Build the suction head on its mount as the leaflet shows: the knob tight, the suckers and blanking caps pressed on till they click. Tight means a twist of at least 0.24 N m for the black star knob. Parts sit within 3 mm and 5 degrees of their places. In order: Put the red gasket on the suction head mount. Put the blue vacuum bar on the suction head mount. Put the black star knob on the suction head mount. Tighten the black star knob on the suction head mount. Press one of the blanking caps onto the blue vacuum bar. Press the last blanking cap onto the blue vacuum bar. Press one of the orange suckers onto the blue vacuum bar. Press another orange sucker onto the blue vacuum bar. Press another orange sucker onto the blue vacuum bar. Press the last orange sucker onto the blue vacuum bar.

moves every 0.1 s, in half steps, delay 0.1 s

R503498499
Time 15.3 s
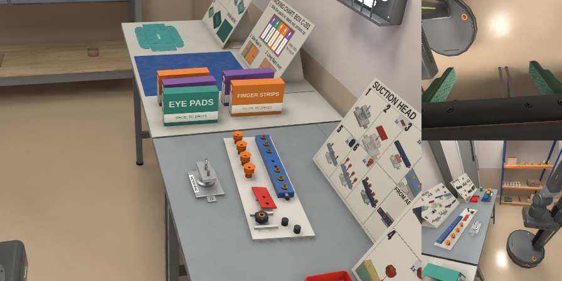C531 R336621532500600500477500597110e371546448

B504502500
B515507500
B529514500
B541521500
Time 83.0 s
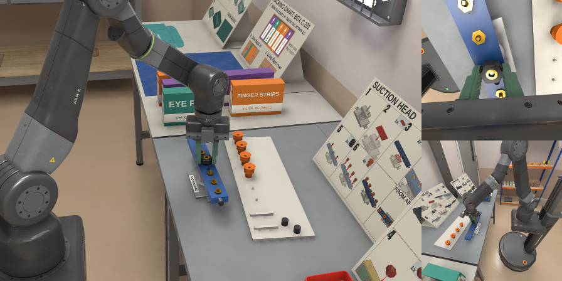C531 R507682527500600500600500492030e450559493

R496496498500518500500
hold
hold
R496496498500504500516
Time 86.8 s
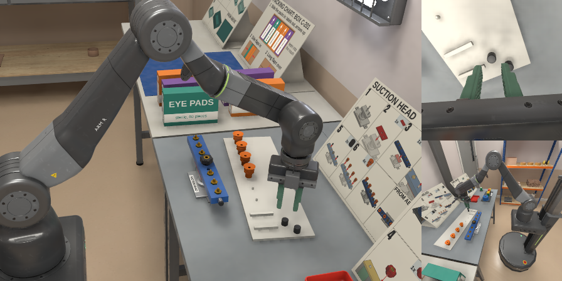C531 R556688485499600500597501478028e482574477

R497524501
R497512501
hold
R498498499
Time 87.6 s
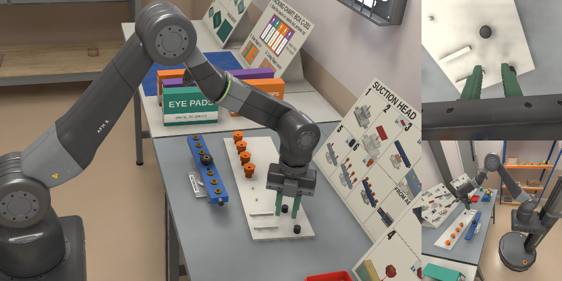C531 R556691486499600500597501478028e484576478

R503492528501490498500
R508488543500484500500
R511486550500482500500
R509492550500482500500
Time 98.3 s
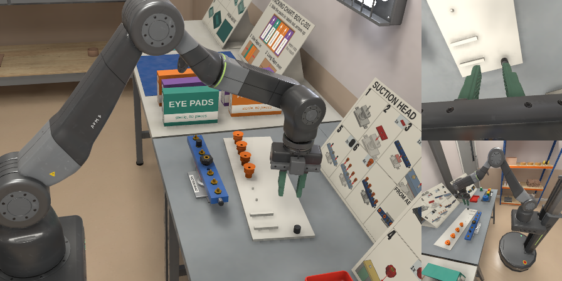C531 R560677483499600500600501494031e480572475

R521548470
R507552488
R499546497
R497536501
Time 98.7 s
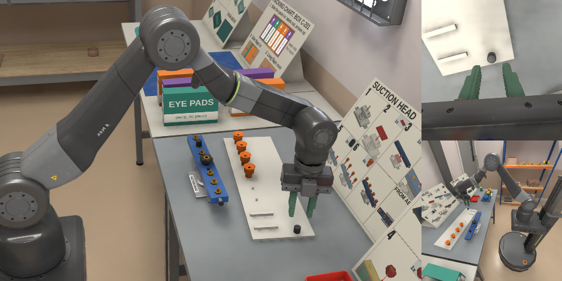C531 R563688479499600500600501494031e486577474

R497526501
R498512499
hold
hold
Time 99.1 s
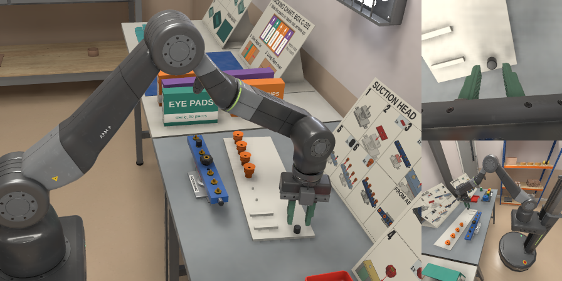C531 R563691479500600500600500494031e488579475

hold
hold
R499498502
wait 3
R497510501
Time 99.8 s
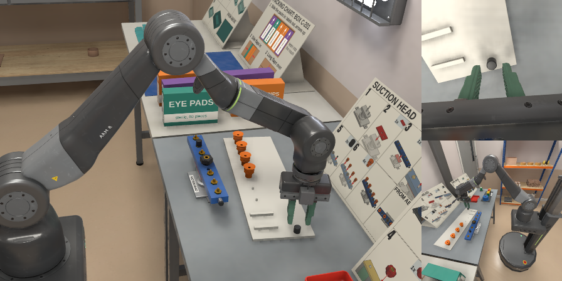C531 R563691479500600500600500494031e488579475

R497522501
R498524499
R498520499
R498516499
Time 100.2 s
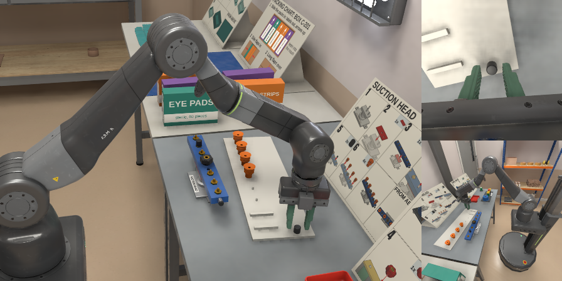C531 R563695479499600500600501494031e489580475

R498512499
hold
hold
R498498499500500500469
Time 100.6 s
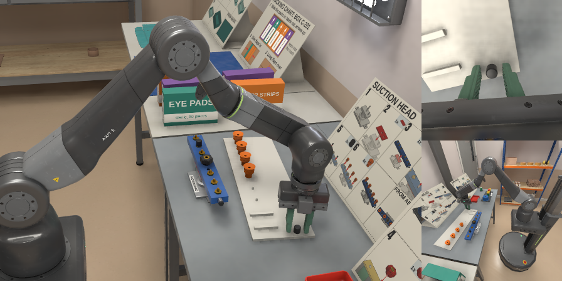C531 R563698479500600500600500494031e490582475

hold
hold
hold
hold
hold
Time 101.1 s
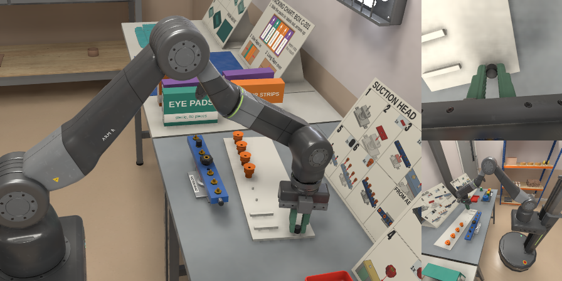C531 R563698479500600500600500494016e490582475

hold
R497490501
R497480501
R498472499
R500470500
R498474499
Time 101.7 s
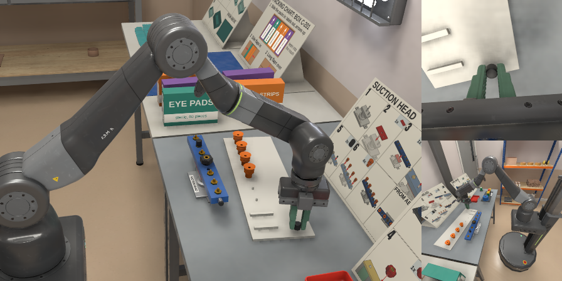C531 R563694479500600500600500494016e489580475

R498484499
R498492499
hold
hold
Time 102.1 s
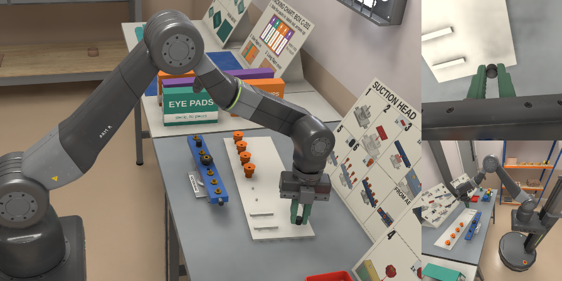C531 R563691479500600500600501494016e487579475

hold
R486494507
R470488513
R450480525
R435476535
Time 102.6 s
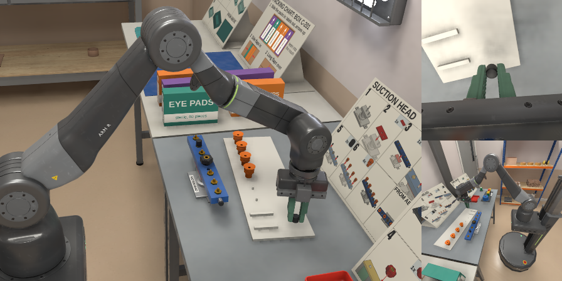C531 R559689481500600500600500494016e483574476

R423470543
R416468545
R413466546
R413468546
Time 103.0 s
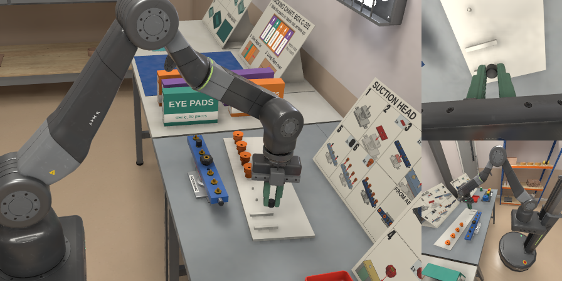C531 R542683490500600500600500494016e469564479

R413468546
R414468544
R419470542
R427476539
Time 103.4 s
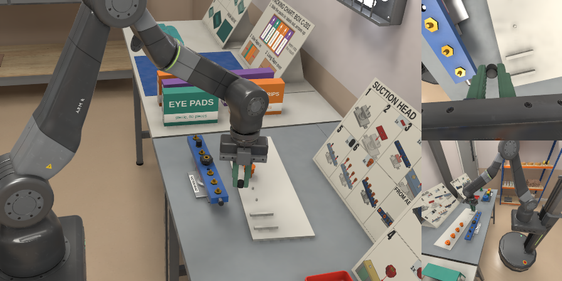C531 R524676499500600500600500494016e455556480

R441488531
R456502521
R478512510
R492516503
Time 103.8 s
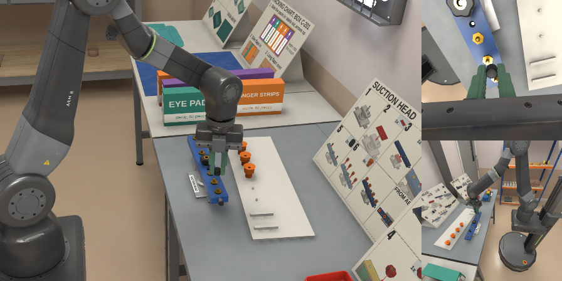C531 R513675505500600500600500494016e449554480

R498510499
hold
hold
hold
hold
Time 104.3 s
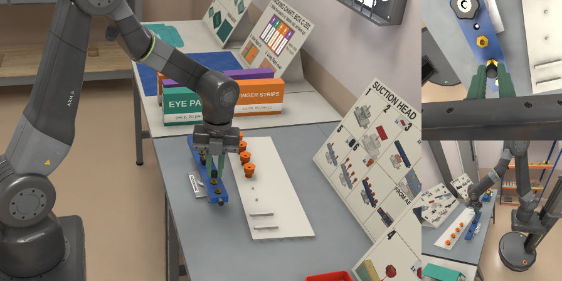C531 R512677505500600500600500494016e450555481

R499500497
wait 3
R498502499
R498504499
R498506499
R498504499
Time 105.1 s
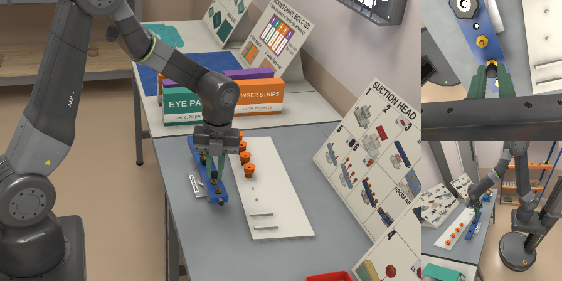C531 R512678505500600500600500494016e450555481

R498504499
R498504499
R498506499
R498506499
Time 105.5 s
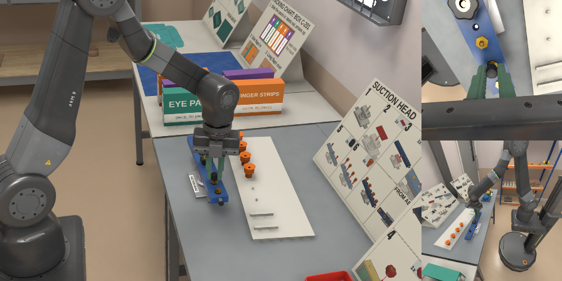C531 R512679506499600500600501494016e451555482

R498506499
R499508497
R499510497
R498512499
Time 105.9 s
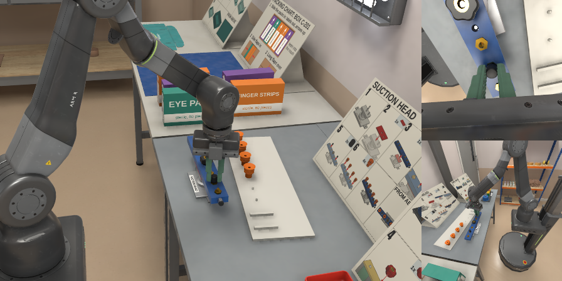C531 R512681506500600500600500494016e452556482

R498516499
R498516499
R498518499
hold
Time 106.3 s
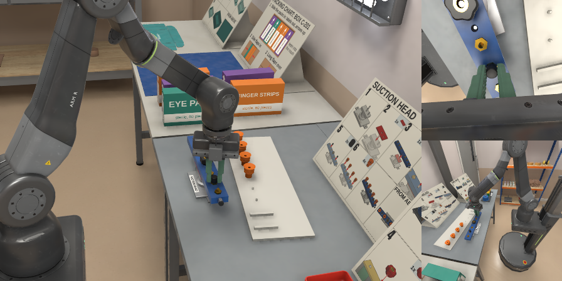C531 R512681506500600500600500494016e452556483

hold
R496512498
R496508498
R496504498
R497500497
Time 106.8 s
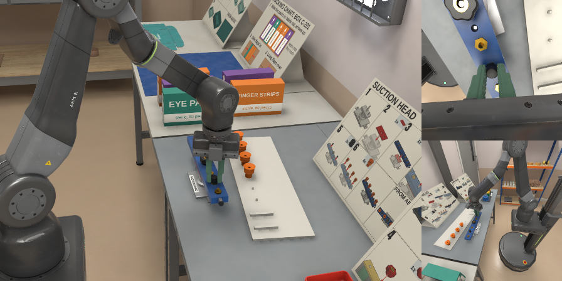C531 R512681506500600500600500495016e452556483

R497498497
R496496498
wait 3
R499498497
R499500497500500500514
hold
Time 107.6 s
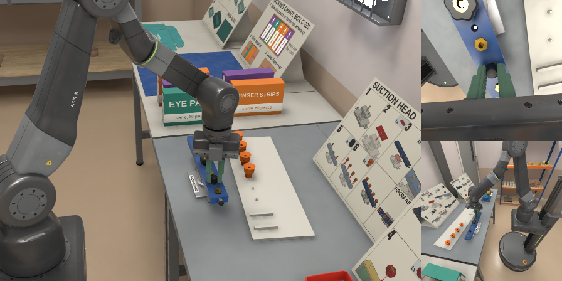C531 R512681506500600500600500494016e452556483

hold
hold
R498500499
hold
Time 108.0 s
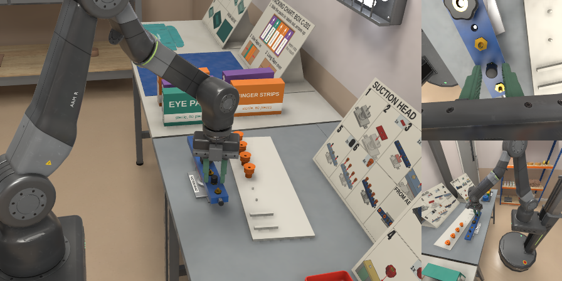C531 R512681505500600500600500494030e452556483

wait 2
R499484497
R500468500500500500518
R512460514
R526466531
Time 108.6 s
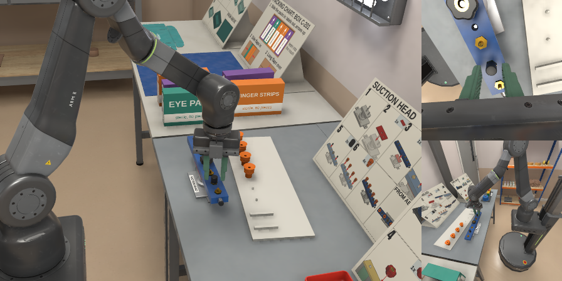C531 R513677506500600500600500494030e450555481

R544488549
R556512563
R561526572
R561528572
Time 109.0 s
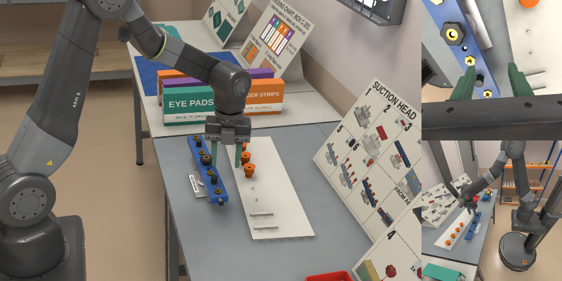C531 R521675516500600500600500494048e455559487

R556526567
R552526561
R542524548
R531524535
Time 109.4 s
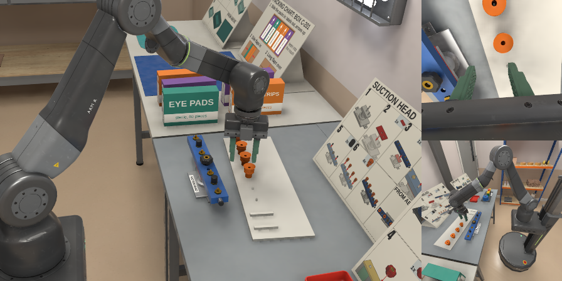C531 R533681531499600499600501494048e466570497

R514520517
R505518504
hold
R499502497
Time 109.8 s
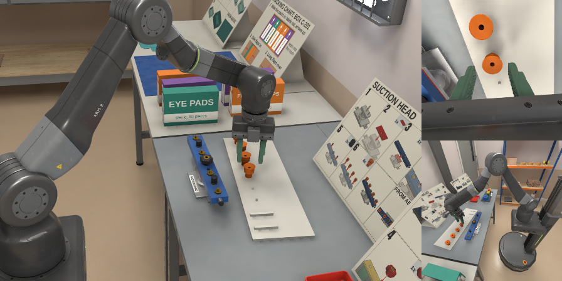C531 R538686536500600500600500495048e470575502

hold
hold
R499512497
R499524497
R499528497
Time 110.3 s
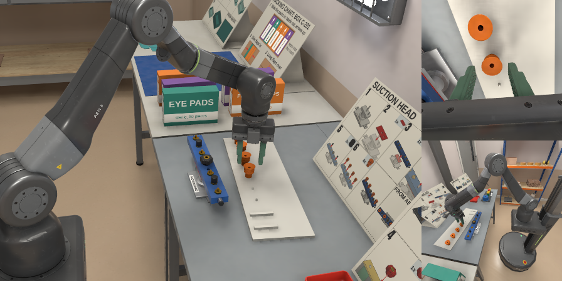C531 R538688536500600500600500495048e470576502

R499522497
R499518497
R499512497
R499506497
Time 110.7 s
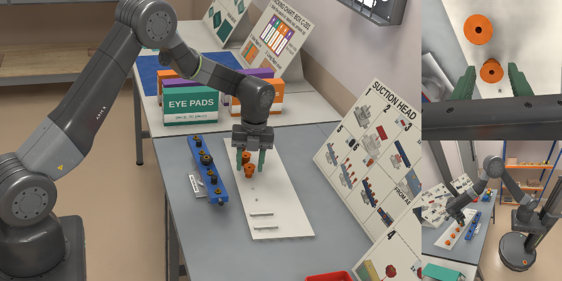C531 R538693536500600500600500495048e472578503

hold
hold
R498498499500500500460
R498498499500500500460
R499498497500500500460
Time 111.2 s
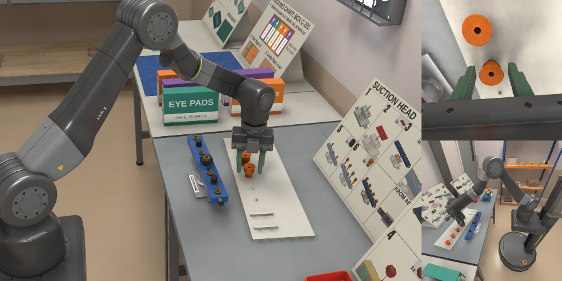C531 R538694536500600500600500495048e472578504

hold
R499498497500500500463
hold
R498496499
R498484499
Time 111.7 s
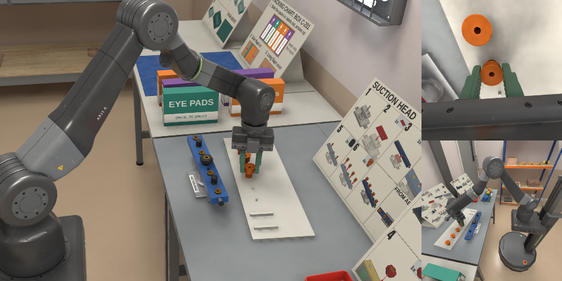C531 R538694536499600499600501495030e472578504

R498470499
R498468499
R499474497
R499486497
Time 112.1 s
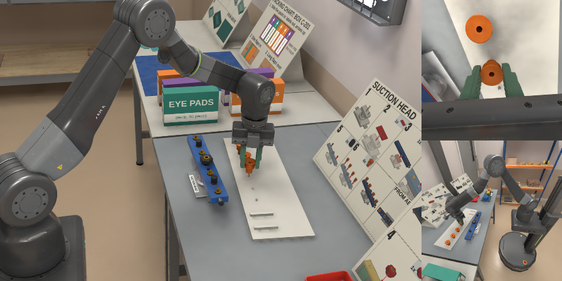C531 R538689536500600500600500495029e471576502

hold
hold
R490488504
R477478512
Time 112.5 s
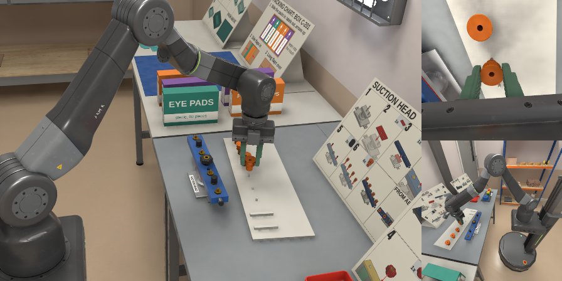C531 R538688536499600499600501494029e470576502

R458470523
R439468535
R427462543
R421460547
